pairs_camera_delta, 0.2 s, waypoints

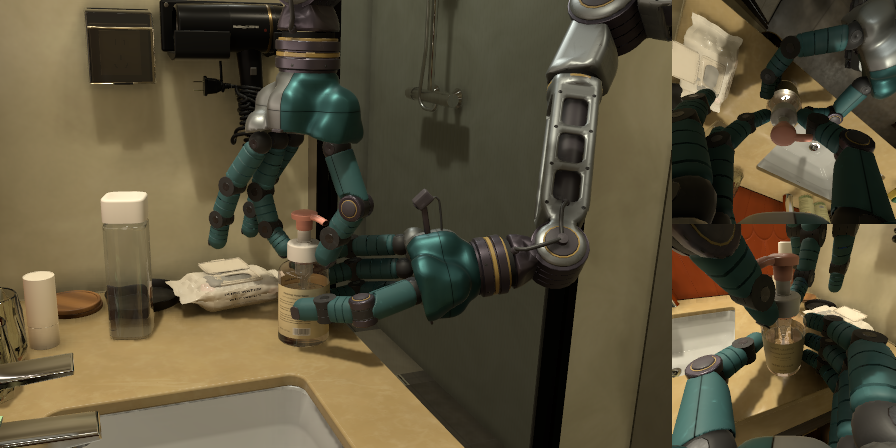R -34 100 1005, -99 16 1, -3 -26 97, 65, tips 0 -48 231, 37 44 234, 0 45 234, -37 45 234. L -43 26 984, -3 96 26, 84 17 -51, 41, tips 0 36 231, 37 -125 232, 0 -33 234, -37 -124 232. Camera 424, 2 -97 -26

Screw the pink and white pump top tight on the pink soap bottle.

R: position x=+0 y=+0 z=+0 rotation rx=-0.1 ry=-0.2 rz=+0.1 grip=-15 thumb thumb_x=+0 thumb_y=+21 thumb_z=-5 index index_x=+0 index_y=-10 index_z=-2 middle middle_x=+0 middle_y=-11 middle_z=-2 ring ring_x=+0 ring_y=-13 ring_z=-3 | L: position x=+1 y=+0 z=+0 rotation rx=+0.0 ry=+8.6 rz=+1.7 grip=-14 thumb thumb_x=+0 thumb_y=+0 thumb_z=+0 index index_x=+0 index_y=+0 index_z=+0 middle middle_x=+0 middle_y=+1 middle_z=+0 ring ring_x=+0 ring_y=+0 ring_z=+0
